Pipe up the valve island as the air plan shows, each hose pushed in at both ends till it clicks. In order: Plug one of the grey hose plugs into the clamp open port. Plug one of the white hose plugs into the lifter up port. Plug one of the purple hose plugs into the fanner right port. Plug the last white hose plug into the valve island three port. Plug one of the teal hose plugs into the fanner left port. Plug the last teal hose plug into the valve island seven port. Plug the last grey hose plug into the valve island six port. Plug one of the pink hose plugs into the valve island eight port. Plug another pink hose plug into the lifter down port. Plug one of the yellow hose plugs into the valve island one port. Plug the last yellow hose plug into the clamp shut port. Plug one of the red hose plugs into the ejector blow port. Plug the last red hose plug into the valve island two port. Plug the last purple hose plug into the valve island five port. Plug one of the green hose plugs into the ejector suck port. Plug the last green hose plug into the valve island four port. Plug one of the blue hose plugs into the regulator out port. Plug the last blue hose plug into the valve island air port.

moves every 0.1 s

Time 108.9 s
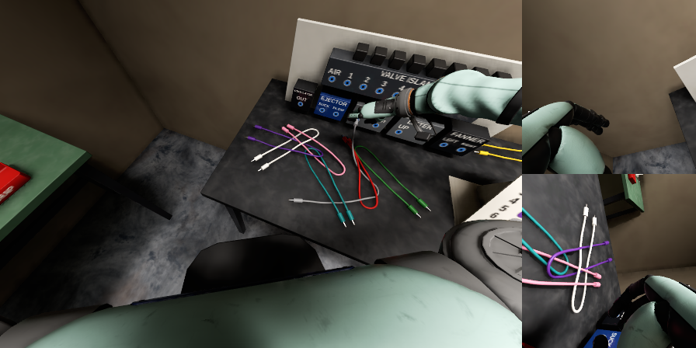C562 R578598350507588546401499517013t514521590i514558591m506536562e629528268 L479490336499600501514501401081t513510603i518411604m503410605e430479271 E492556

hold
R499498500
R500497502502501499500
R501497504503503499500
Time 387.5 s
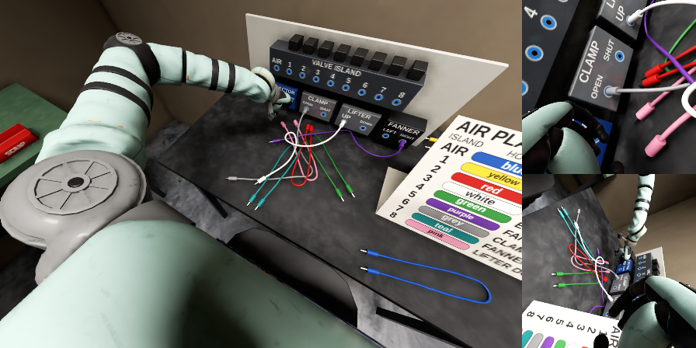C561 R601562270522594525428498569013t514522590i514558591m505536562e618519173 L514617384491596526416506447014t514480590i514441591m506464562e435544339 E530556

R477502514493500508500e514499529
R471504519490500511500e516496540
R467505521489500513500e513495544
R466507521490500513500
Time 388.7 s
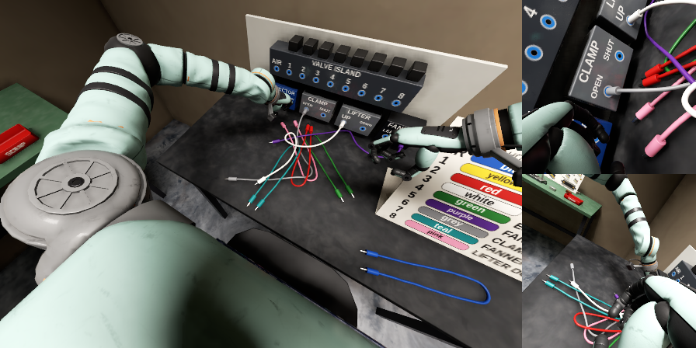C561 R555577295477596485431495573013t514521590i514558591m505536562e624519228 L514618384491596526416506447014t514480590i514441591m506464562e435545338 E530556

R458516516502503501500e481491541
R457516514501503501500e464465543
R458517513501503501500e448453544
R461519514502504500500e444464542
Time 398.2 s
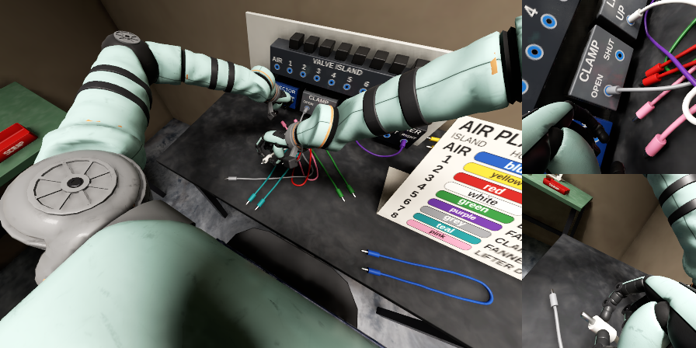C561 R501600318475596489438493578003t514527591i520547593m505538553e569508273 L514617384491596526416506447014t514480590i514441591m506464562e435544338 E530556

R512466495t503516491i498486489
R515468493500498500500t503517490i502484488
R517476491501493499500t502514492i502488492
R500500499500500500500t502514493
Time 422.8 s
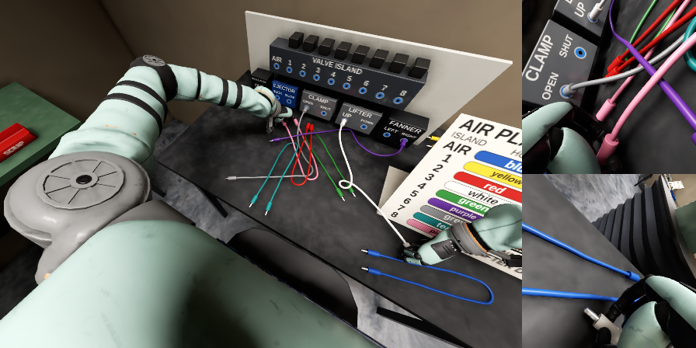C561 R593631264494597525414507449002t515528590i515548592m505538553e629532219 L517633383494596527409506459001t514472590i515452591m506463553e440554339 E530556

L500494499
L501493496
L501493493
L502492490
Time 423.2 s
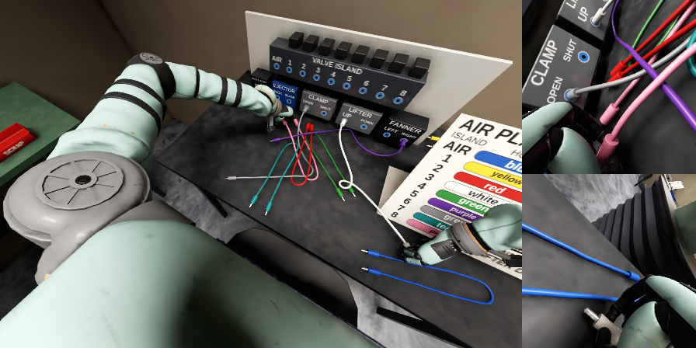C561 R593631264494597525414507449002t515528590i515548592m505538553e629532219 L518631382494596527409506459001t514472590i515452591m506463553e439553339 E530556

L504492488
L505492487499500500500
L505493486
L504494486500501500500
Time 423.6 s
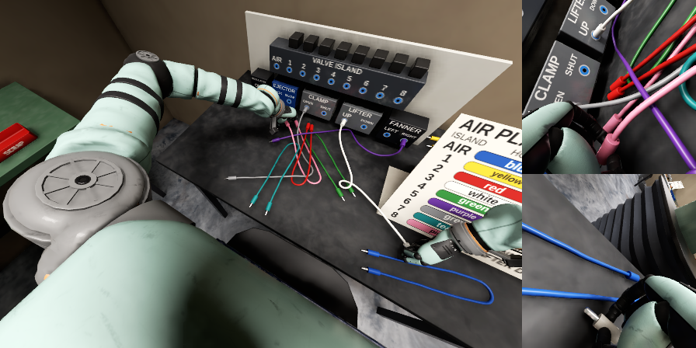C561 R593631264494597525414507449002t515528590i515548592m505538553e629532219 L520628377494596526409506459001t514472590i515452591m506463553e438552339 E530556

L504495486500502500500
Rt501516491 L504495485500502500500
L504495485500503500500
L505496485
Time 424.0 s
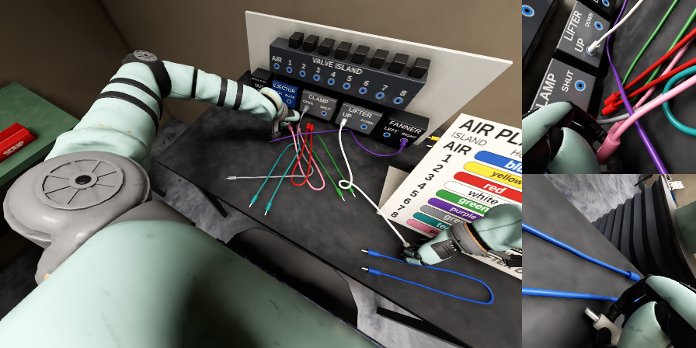C561 R593631264494597525414507449002t514529590i515548592m505538553e629532219 L522626371495596527408506461001t514471590i515453591m506463553e438552338 E530556

L504497485500503500500
L504498485500504500500
L504498485499505500500t502494497i501506497m500499500
L503499485499508500500t501493496i501507496
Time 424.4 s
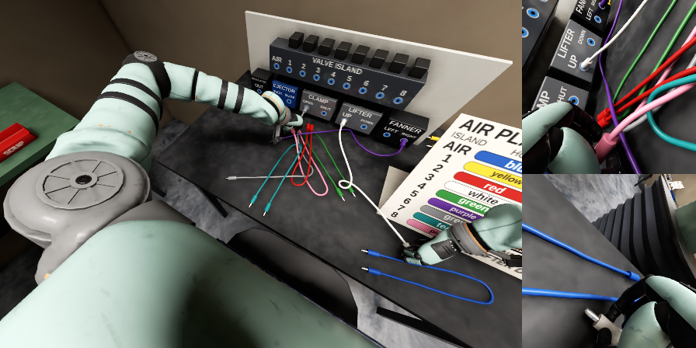C561 R593631264494597525414507449002t514529590i515548592m505538553e629532219 L524626364497596527406506467000t515468589i516457590m506462552e438552338 E530556

L502500485500510499500t501492496i502508496
L502501486500509499500t501491496i501508496
L501501488500508500500t500490496i500508496
L501501491500507500500t501489495i502509495
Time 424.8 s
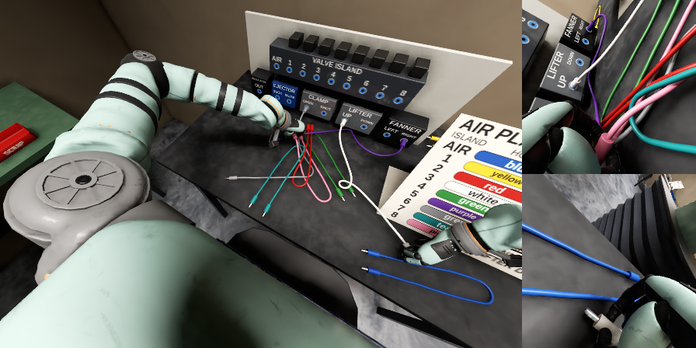C561 R593631264494597525414507449002t514529590i515548592m505538553e629532219 L526626359501596527402506479000t515467589i516459590m506461551e437552338 E530556

L501501493500505500500t501489494
Lt501488493
Li502509493
hold
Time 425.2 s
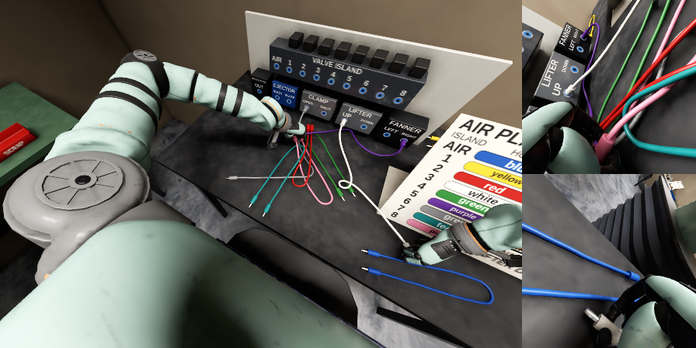C561 R593631264494597525414507449002t514529590i515548592m505538553e629532219 L526627357502596527401506485000t515467590i516459591m506461551e437552338 E530556

hold
hold
hold
hold
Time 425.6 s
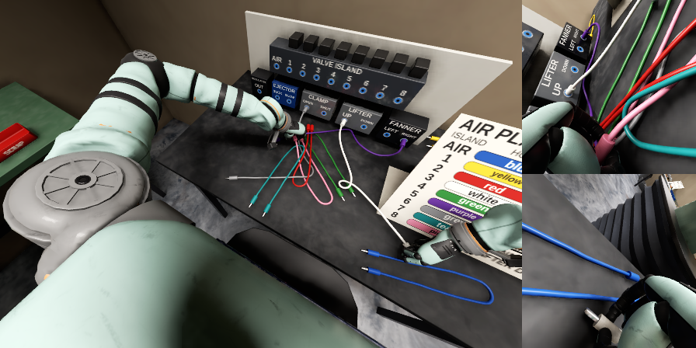C561 R593631264494597525414507449002t514529590i515548592m505538553e629532219 L526627357502596527401506485000t515467590i516459591m506461552e437552338 E530556

hold
hold
hold
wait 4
Lt501490495i502508495
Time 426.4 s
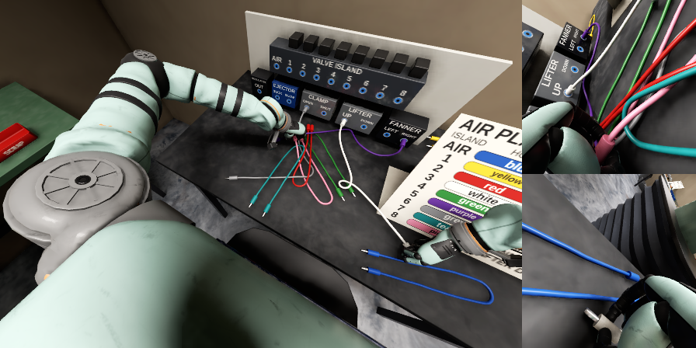C561 R593631264494597525414507449002t514529590i515548592m505538553e629532219 L526627357502596527401506485000t515467590i516459591m506461552e437552338 E530556

Lt500492496i501506496
Lt501492496
hold
hold
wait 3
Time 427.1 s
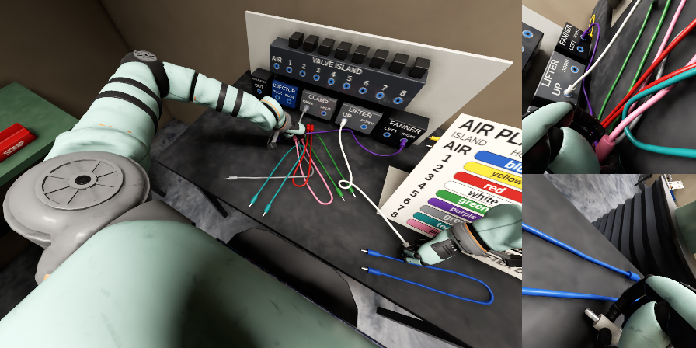C561 R593631264494597525414507449002t514529590i515548592m505538553e629532219 L526627357502596527401506485000t515467591i517459591m506461552e437552338 E530556

hold
hold
hold
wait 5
L500499496500502500500
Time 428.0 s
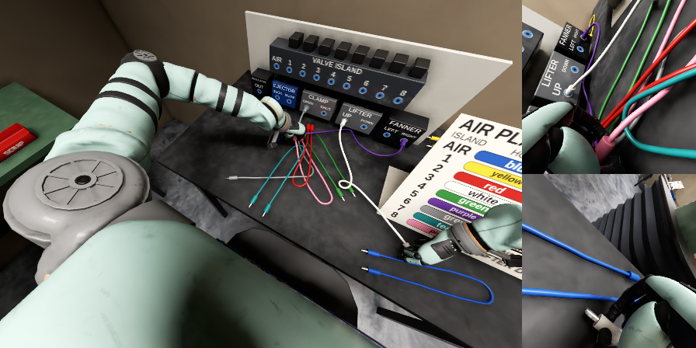C561 R593631264494597525414507449002t514529590i515548592m505538553e629532219 L526627357502596527401506486000t515467591i517459591m506461552e437552338 E530556

L501499493500505500500
L501500491500507500500
L501500490500508500500
L501500489500509500500
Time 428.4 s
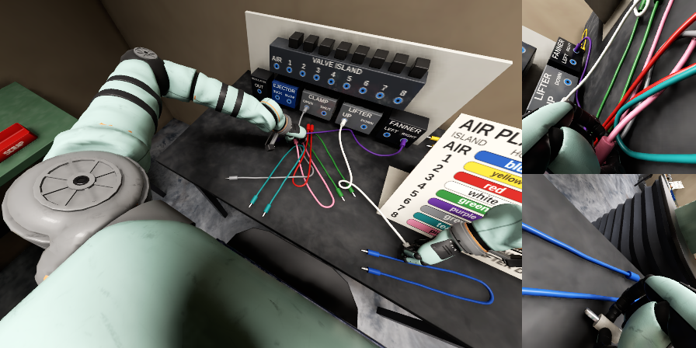C561 R593631264494597525414507449002t514529590i515548592m505538553e629532219 L527628354505596527400506495000t515467591i517459591m506461552e438551339 E530556

L500501488500510500500
L499500488500510500500
L498500489499509500500
L497500489499509500500e508487502
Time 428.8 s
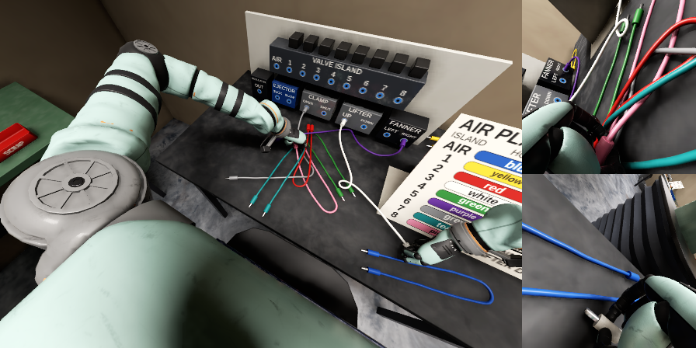C561 R593631264494597525414508449002t514529590i515548592m505538553e629532219 L527629349509596525401506512000t515467591i517459591m506461552e439548339 E530556

L497500489500510500500e508486502
L497500490500509500500t501490494i501508494e508488501
L497499491500507500500t501488493i501509493e508488501
L497499493500506500500i502510493
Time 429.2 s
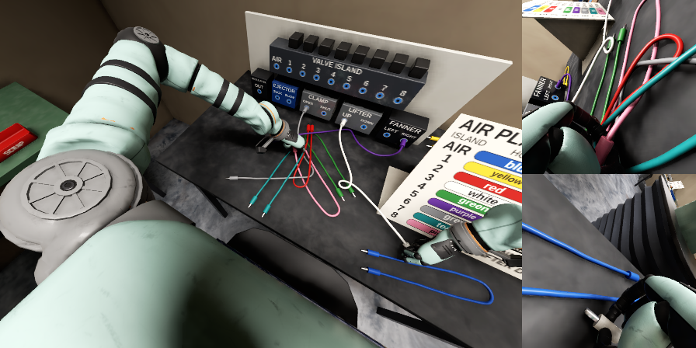C561 R593631264494597525414507449002t514529590i515548592m505538553e629532219 L526629345512596524403506524000t515466591i517459591m506461552e441543339 E530556

L497500495500504500500
Li502511492
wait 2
Li502509493
Lm500501501
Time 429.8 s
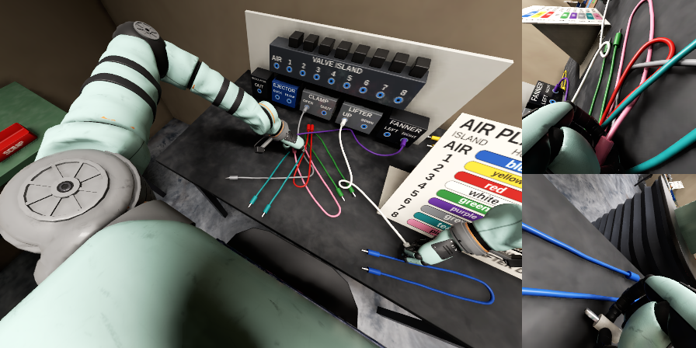C561 R593631264494597525414507449002t514529590i515548592m505538553e629532219 L525629344513596524404506527000t515466591i516459591m506461552e442541339 E530556

hold
hold
L499499496500503500500
L499500494500505500500
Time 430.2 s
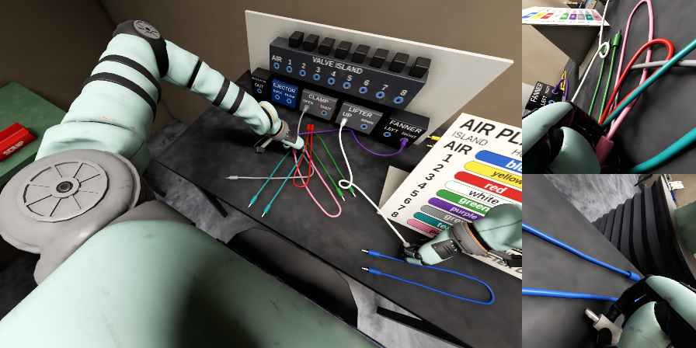C561 R593631264494597525414507449002t514529590i515548592m505538553e629532219 L525629344513596524404506528000t515466591i516459591m506462552e443540340 E530556

L499499493500507500500i503511492
Rt503516492 L499499492500509500500
L499500491500509500500
L498500491500508501500
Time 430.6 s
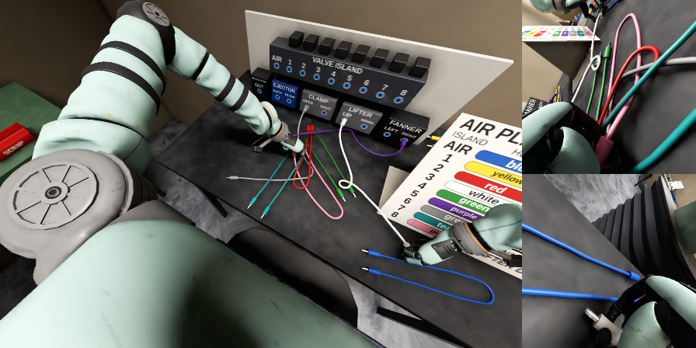C561 R593631264494597525414507449002t514529590i515548592m505538553e629532219 L525630341517596522409507540000t515466591i516459591m506462552e450534340 E530556

L498499493500507501500
L498499495500505500500
hold
hold
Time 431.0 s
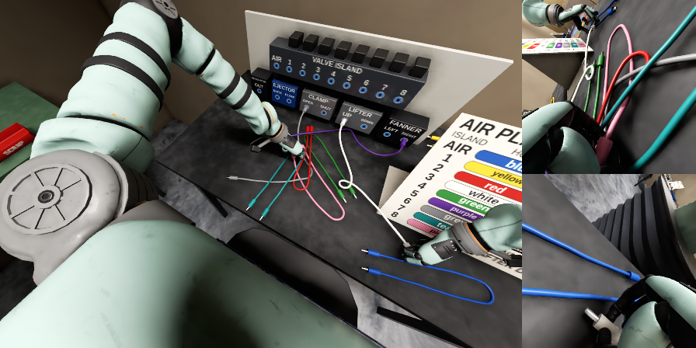C561 R593631264494597525414507449002t514529590i515548592m505538553e629532219 L524630339518596521412506547000t515466591i516459591m506462552e454531339 E530556

hold
Lt501490494i502509493m500500501
Lt500498498i500499498m500502503
Lt500509500i499487500m500501508
Lt499513501i498484500
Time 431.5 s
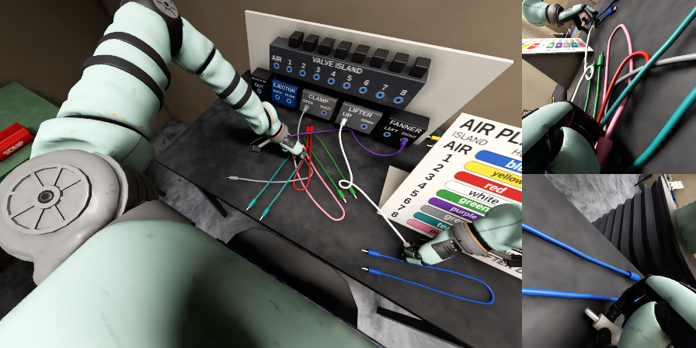C561 R593631264494597525414507449002t514529590i515548592m505538553e629532219 L524630339518596521412506547000t515468591i516455591m506464554e454531339 E530556

Lt499513501i498486500m499500507
Lt499508500i499492500
Lt500503499i500497500m500500504
Lt500500499m500500502
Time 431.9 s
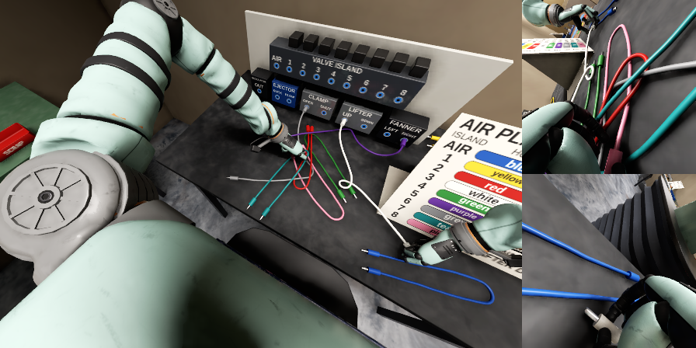C561 R593631264494597525414507449002t514529590i515548592m505538553e629532219 L525630339518596521412506547016t514481591i514441591m505464561e454531339 E530556

Lt500498499i500501500
hold
Lt500499500
hold
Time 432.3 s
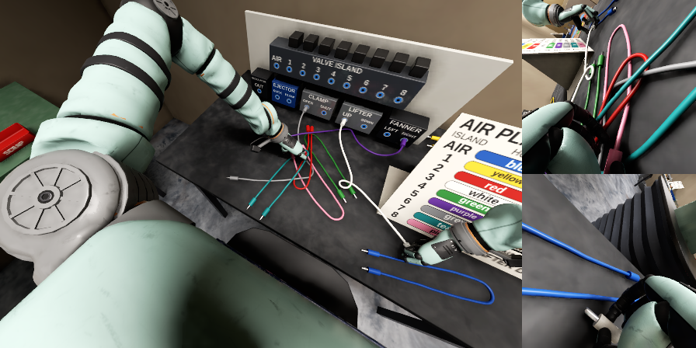C561 R593631264494597525414507449002t514529590i515548592m505538553e629532219 L525630339518596521412506547014t514479590i514442591m505464563e454531339 E530556

hold
hold
hold
hold
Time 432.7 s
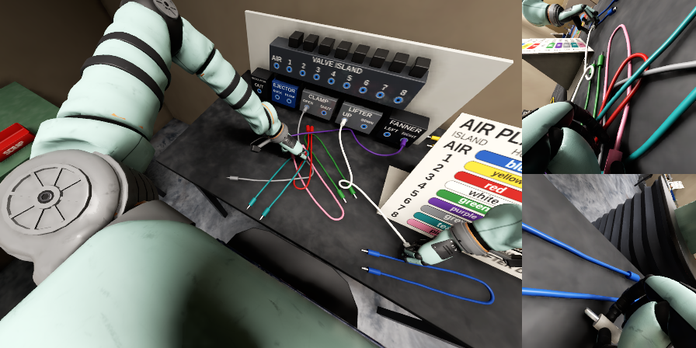C561 R593631264494597525414507449002t514529590i515548592m505538553e629532219 L525630339518596521412506547013t514479591i514442591m505464563e454531339 E530556

L500494499500499500500
L500488499500498500500
L500484500500496500500
L500482501500493500500
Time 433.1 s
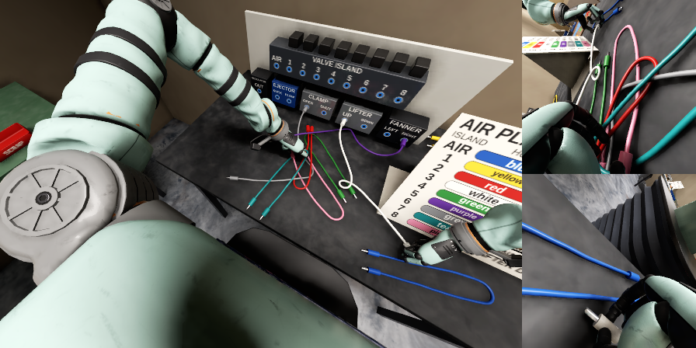C561 R593631264494597525414507449002t514529590i515548592m505538553e629532219 L525626339517596521410506543013t514479591i514442591m505464563e452528339 E530556

L499483502500489500500
L497486503500486500500
L495487505500485500500
L493488507500485499500
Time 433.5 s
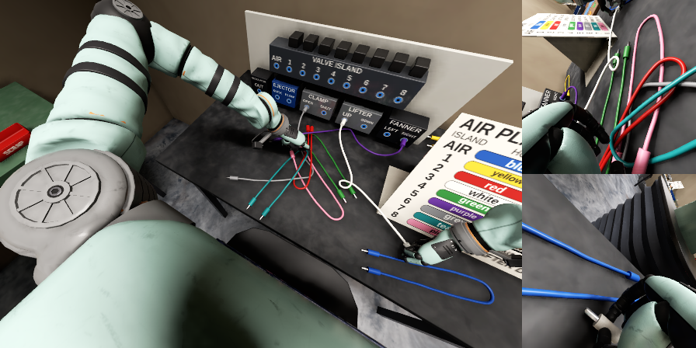C561 R593631264494597525414507449002t514529590i515548592m505538553e629532219 L524620341512596524404505527013t514479590i514442591m505464563e439534338 E530556

L492490508500485499500
L492491509501484500500
L493493509501486500500
L493495508500488499500
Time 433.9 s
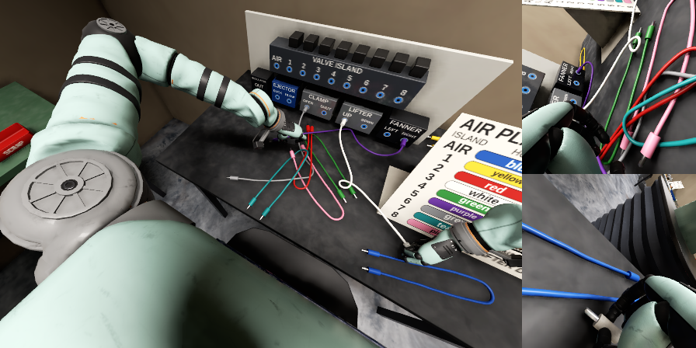C561 R593631264494597525414507449002t514529590i515548592m505538553e629532219 L521616346506596526400506502013t514479590i514442591m505464563e431539337 E530556

L493497506500491500500
L494498504500493500500
hold
L499499500
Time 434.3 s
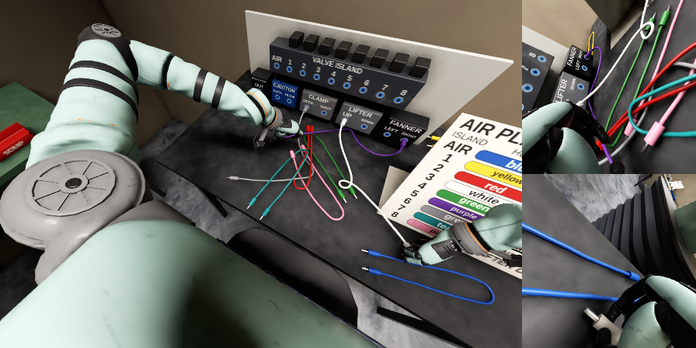C561 R593631264494597525414507449002t514529590i515548592m505538553e629532219 L518616348503596527401506491013t514479590i514442591m505464563e429540336 E530556

hold
hold
L499499500500504500500i500499500
L497500501500509500500
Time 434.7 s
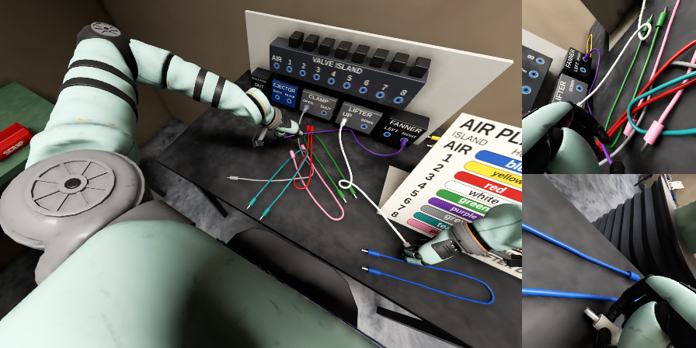C561 R593631264494597525414507449002t514529590i515548592m505538553e629532219 L518616348505596526400506496013t514479591i514442591m505464563e429540336 E530556

L496502502500514501500
L497503502499517501500t500501500
L498502502499516500500
L498501506501512500500e511488501
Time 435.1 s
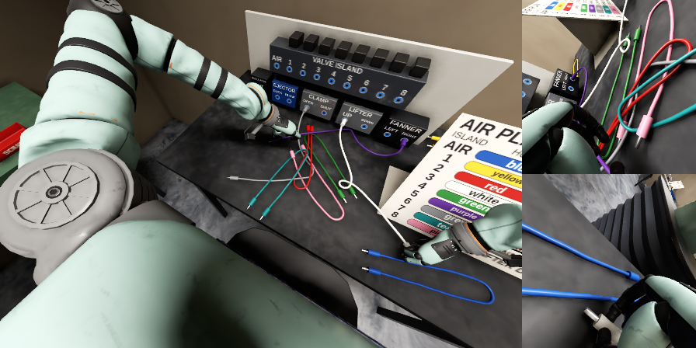C561 R593631264494597525414507449002t514529590i515548592m505538553e629532219 L517618350510596524402505519014t514480590i514441591m505464563e434531337 E530556

L497500507501512501500e489520500
L495501503499516501500
L494502503499519500500
L496501504499519500500
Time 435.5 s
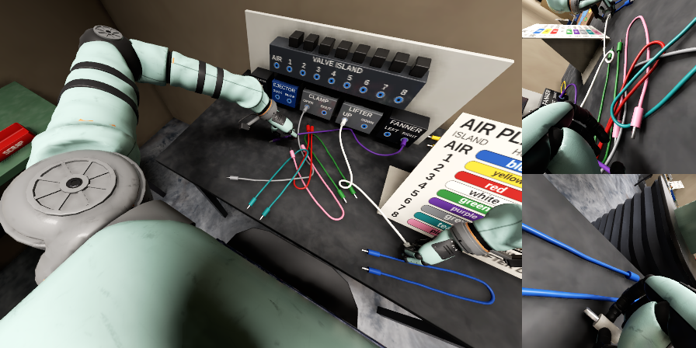C561 R593631264494597525414508450002t514529590i515548592m505538553e629532219 L516619353514597521409504542014t514480590i514441591m505464563e429541336 E530556

L497502504499518500500
L497502504499518500500
L496502504499518500500
L496502504500518500500
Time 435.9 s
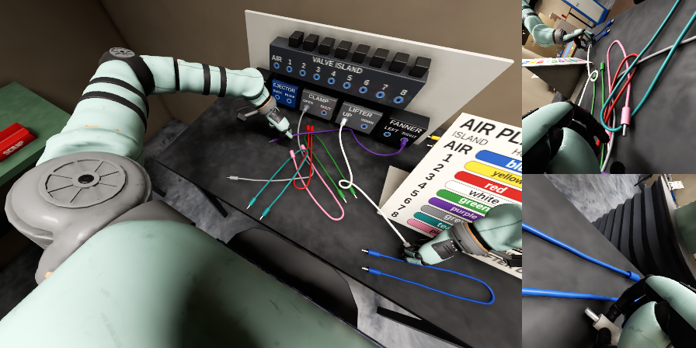C561 R593631264494597525414507449002t514529590i515548592m505538553e629532219 L514620355519597514425505566014t514480590i514441591m505464563e429550337 E530556

L496502505500518500500
L497502505500517500500
L497502504500517501500e516514502
L497502504500518501500e517516501
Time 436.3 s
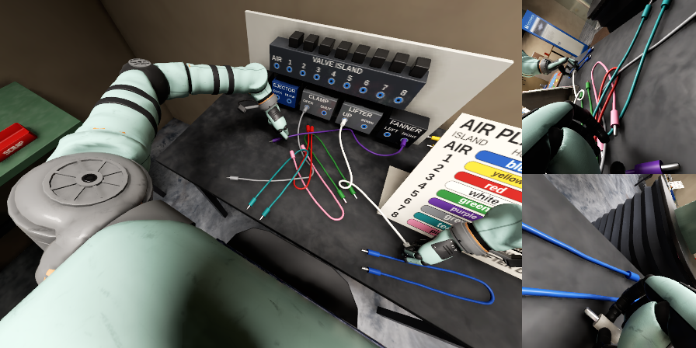C561 R593631264494597525414508449002t514529590i515548592m505538553e629532219 L513622357522597508446505584014t514480590i514441591m505464563e435556337 E530556

L496502504499518501500e519516501
L496502504499517501500e521514501
L497502505500516501500e522513500
L497502504500515501500e521512500
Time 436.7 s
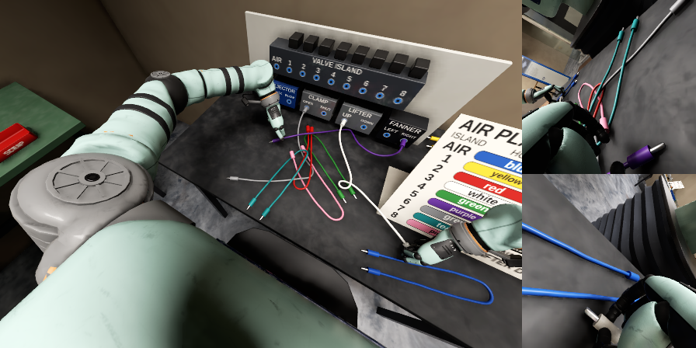C561 R593631264494597525414508449002t514529590i515548592m505538553e629532219 L512624360523597501469507595014t514480590i514441591m505464563e443562338 E530556

L497501503500513501500e519510500
L498500502501510501500e515507499
L499499501501507500500e512504499
hold
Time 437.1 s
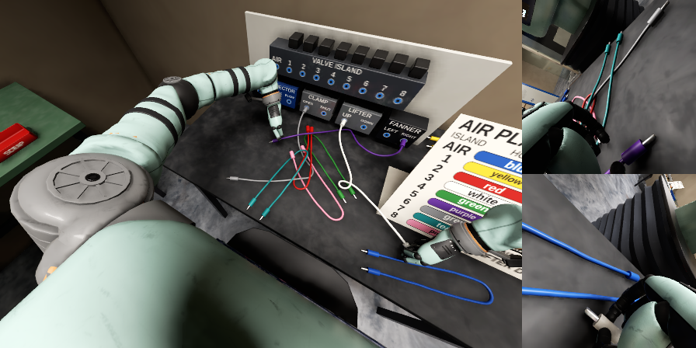C561 R593631264494597525414508449002t514529590i515548592m505538553e629532219 L511624361523597498483506598014t514480590i514441591m505464563e448565337 E530556

hold
L499499499
hold
hold
L499499499
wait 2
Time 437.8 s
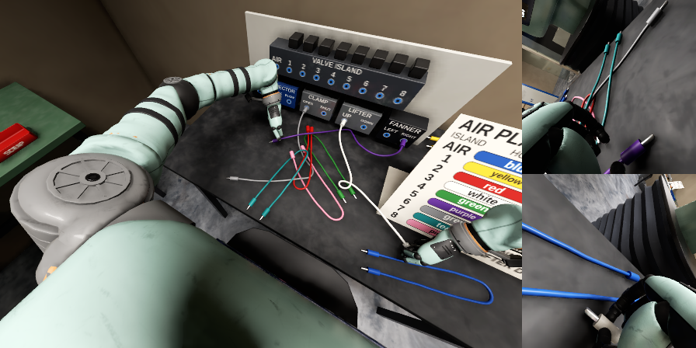C561 R593631264494597525414507449002t514529590i515548592m505538553e629532219 L511625361523597498482506598014t514480590i514441591m505464563e449565337 E530556

L498501498500502501500t500499500i500501500
L497504497500505501500t500498500i500502500e507507498
L497507497500507500500t500499500i500501500e509511497
L498509497500508500500t500498499i500502499m500500499e512510497
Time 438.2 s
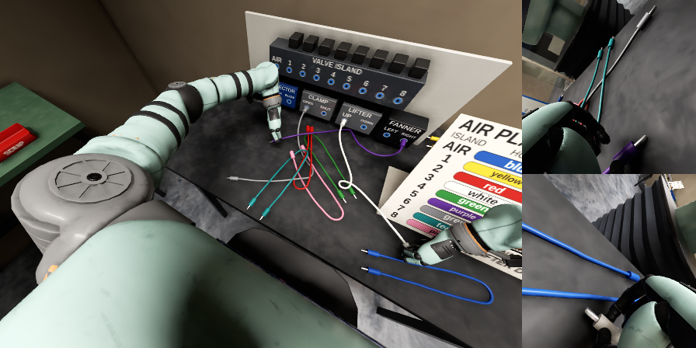C561 R593631264494597525414508449002t514529590i515548592m505538553e629532219 L510628360522598496491506599013t514478590i514443591m505464562e451568337 E530556

L498510497500505500500t501500500i500500501m500499500
L499510497500502500500t500501500
L499508498t500501500
L499504499
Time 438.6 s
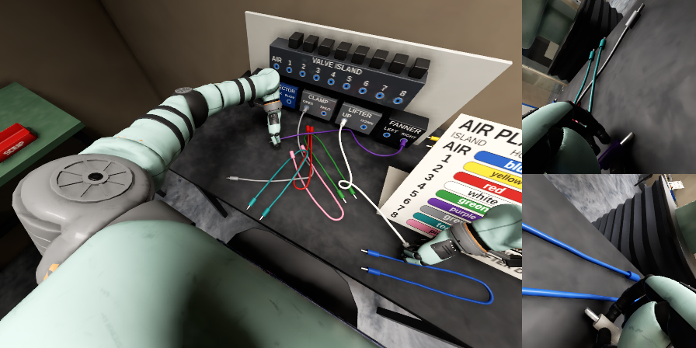C561 R593631264494597525414508449002t514529590i515548592m505538553e629532219 L510632359521598495494507600013t514479590i514442592m505463562e453571336 E530556

L499501499i500500499
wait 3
Lm500501500
hold
hold
L500498499
hold
L499498499
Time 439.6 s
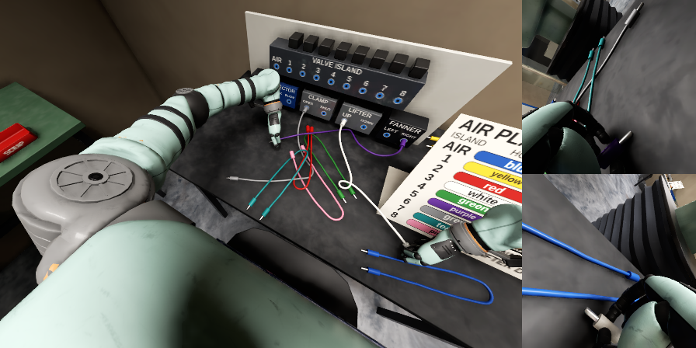C561 R593631264494597525414507449002t514529590i515548592m505538553e629532219 L510632360521598495494506600013t514479590i514442591m505464562e453571336 E530556

hold
Lt500498500i500502500
Lt500495500i500505500
hold
Li500505500
Li500505500
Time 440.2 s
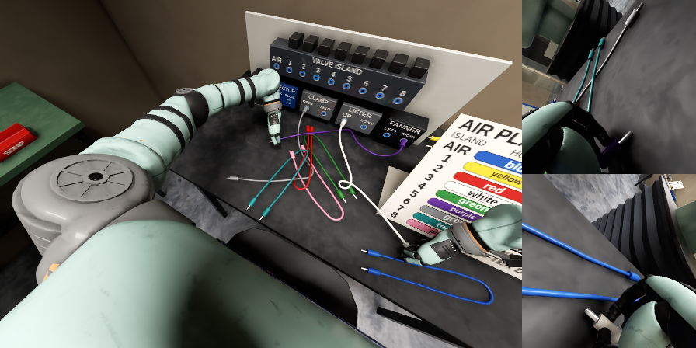C561 R593631264494597525414507449002t514529590i515548592m505538553e629532219 L510632360521598495494506600006t514474590i515447591m505464562e453571336 E530556

Lt500499500
Lt500498500i500505500
Lt500499499i500503498
Lt501492496i502508495m500500498
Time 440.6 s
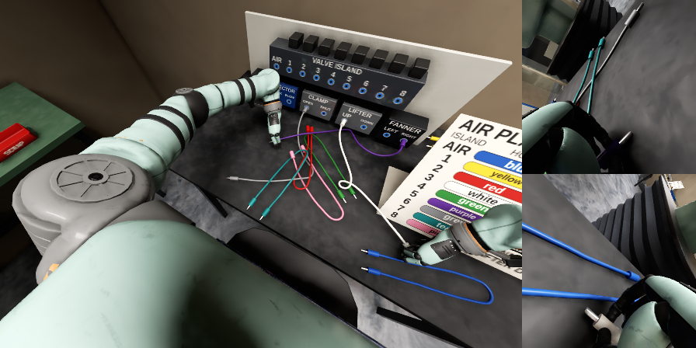C561 R593631264494597525414508449002t514529590i515548592m505538553e629532219 L510632360521598495494506600004t514474590i515450592m505464562e453571336 E530556

Lt502486492i503513491m500500497
Lt502486492i503513492
Lt502485493i503515492m500500497
hold
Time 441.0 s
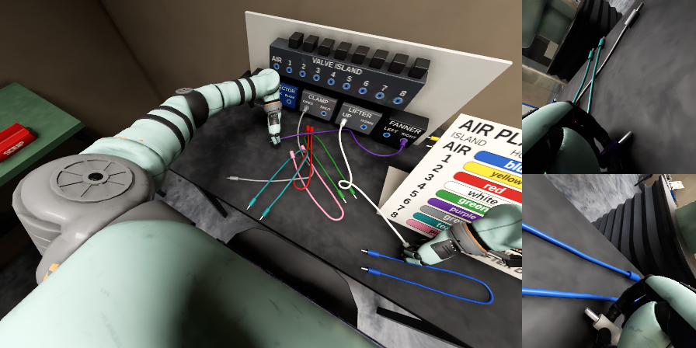C561 R593631264494597525414507449002t514529590i515548592m505538553e629532219 L510632360521598495494506600002t515472589i515451591m505464559e453571336 E530556

Li503515491m500500497
Lt502485492
hold
Lm500500497
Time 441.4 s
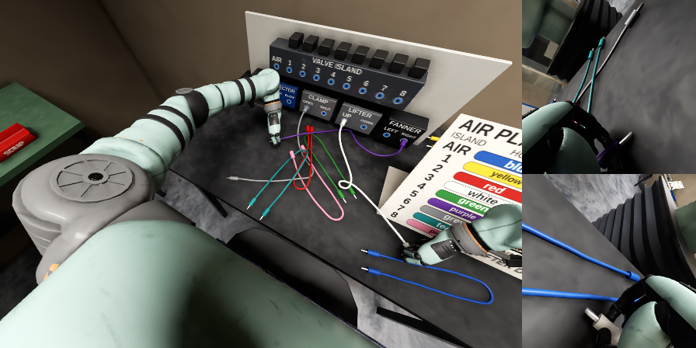C561 R593631264494597525414508449002t514529590i515548592m505538553e629532219 L510632360521598495494506600002t515472590i516452592m505464556e453571336 E530556

hold
hold
hold
L499498499m500499499
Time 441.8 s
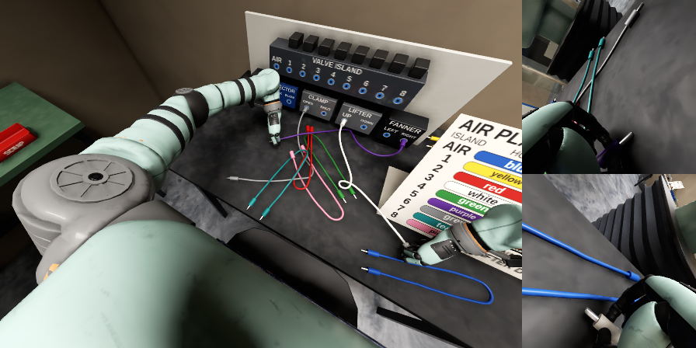C561 R593631264494597525414507449002t514529590i515548592m505538553e629532219 L510632360521598495494506600002t515472590i516452592m505464554e453571336 E530556

L499497499
Rt504516491 L499495499
L500493499
L500488498
